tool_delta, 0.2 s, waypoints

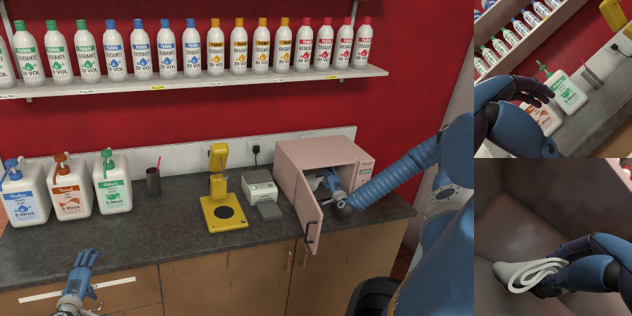R 426 911 1361, -25 52 82, 7 -83 55, 7, tips 20 43 146, 27 66 146, 7 64 146, -11 121 136. L -440 895 767, -5 65 76, 4 76 -65, 116, tips 15 27 139, 23 -111 142, 6 -111 142, -10 -112 137. Camera 1821, 1 50 87, 100 -3 0

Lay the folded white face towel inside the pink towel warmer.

R497497497502499500493t502507499i498496499m500496498 L500500500
